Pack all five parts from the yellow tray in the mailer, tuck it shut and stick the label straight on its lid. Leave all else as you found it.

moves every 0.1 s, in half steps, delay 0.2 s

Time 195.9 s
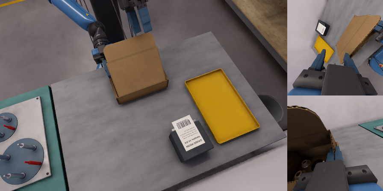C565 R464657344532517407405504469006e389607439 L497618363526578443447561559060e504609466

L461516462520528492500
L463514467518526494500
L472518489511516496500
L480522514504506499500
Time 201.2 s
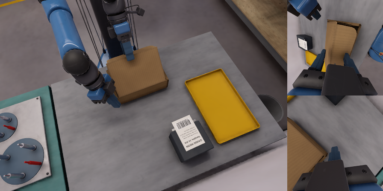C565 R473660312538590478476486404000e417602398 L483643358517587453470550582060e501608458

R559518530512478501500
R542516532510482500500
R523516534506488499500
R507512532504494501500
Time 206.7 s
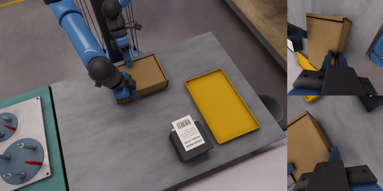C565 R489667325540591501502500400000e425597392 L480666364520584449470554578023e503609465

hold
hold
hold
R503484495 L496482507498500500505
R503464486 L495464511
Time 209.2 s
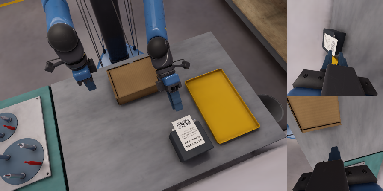C565 R448649327506598484535483408000e412606408 L528657306531558424478582553022e506600428

L504514491
L511530480500498500500
L516530473
L517522469
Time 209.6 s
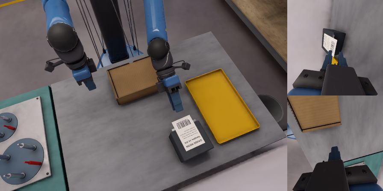C565 R448649327506598484535483408000e412606408 L529659305531557424478582553022e506599426

L513508468
L511496472
L508486481
L504480493
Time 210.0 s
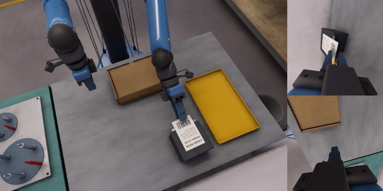C565 R448649327506598484535483408000e412606408 L533662298531557424478582553022e508593415

L500486498
hold
hold
L500500500500500500478
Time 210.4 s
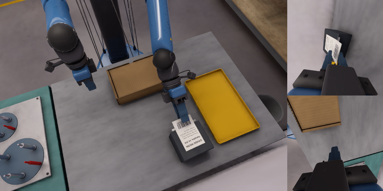C565 R448649327506598484535483408000e412606408 L533660297531558424478582553022e509591413

hold
hold
hold
hold
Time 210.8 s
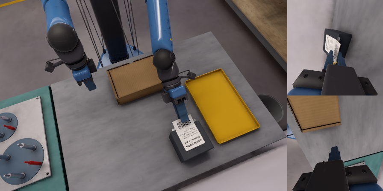C565 R448649327506598484535483408000e412606408 L533660296531558425478582553008e509591413

hold
hold
hold
L500488500
L503470495
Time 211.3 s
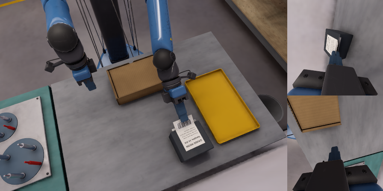C565 R448649327506598484535483408000e412606408 L534659296531557424478582552000e509591413

L505454489500500500500
L505448487
L504440491
L504436493
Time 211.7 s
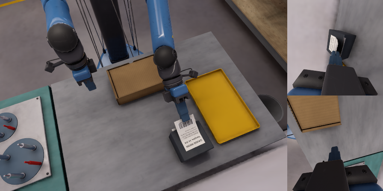C565 R448649327506598484535483408000e412606408 L534653295531557424478582553000e509592414

L503446497
L502460499
L500478500
L500492500
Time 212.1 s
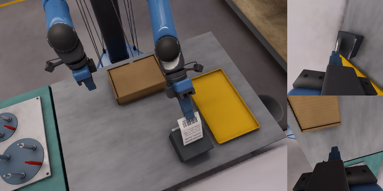C565 R448649327506598484535483408000e412606408 L535641293531557424478582553000e509593416

hold
hold
L488498516
L473498535
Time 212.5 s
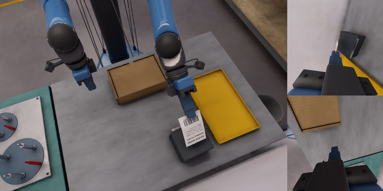C565 R448649327506598484535483408000e412606408 L535638293531557424478582553000e509594417

L456500556
L447498568
L441500577500502500500
L441502579
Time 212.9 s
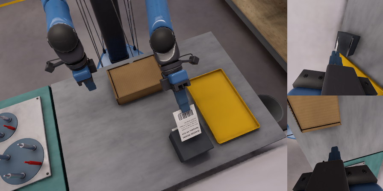C565 R448649327506598484535483408000e412606408 L530638300531557424478582553000e506598424

L443504579
L443504577500502500500
L442502575
L442500575
